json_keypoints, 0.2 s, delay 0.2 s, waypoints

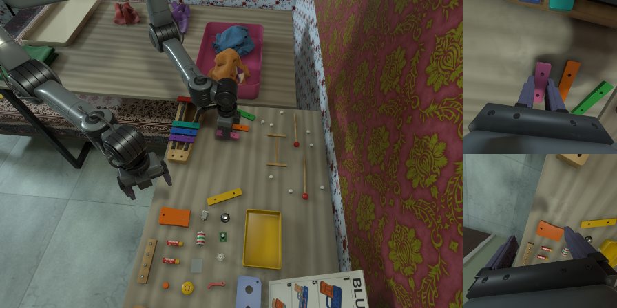R 533 32 945, 0 0 -100, 0 100 0, 94. L 363 342 827, 0 0 -100, -81 59 0, 24. Base. Camera 929 107 1618, -50 22 -84, 41 91 0
{"right": {"points": [533.2, 31.5, 1065.2, 533.2, -25.5, 945.2, 533.2, 88.5, 945.2]}, "left": {"points": [362.7, 341.5, 946.8, 345.4, 354.8, 826.8, 380.9, 329.1, 826.8]}, "base": [0.0, 0.0, 0.000]}

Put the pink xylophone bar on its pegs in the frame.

{"right": {"points": [533.4, 31.3, 1065.3, 533.4, -25.7, 945.3, 533.4, 88.3, 945.3]}, "left": {"points": [363.0, 340.4, 974.1, 355.2, 346.5, 854.1, 371.4, 334.8, 854.1]}, "base": [-0.4, 0.2, 0.000]}
